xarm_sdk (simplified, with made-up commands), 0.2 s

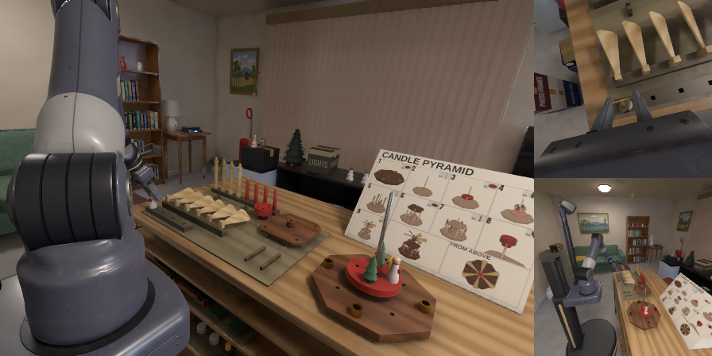R 392 404 945, 50 0 -87, 0 -100 0, 33. Base. Camera -52 -377 1287, 77 57 -30, 61 -79 7
arm.set_servo_cartesian([391.7, 403.7, 944.8, 179.9, -29.9, -0.1])
arm.set_gripper_position(256)
base.move(0.0, 0.0, 0.0)

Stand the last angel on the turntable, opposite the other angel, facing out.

arm.set_servo_cartesian([392.1, 403.3, 951.1, 180.0, -29.9, -0.2])
arm.set_gripper_position(225)
base.move(0.1, 0.2, 0.0)
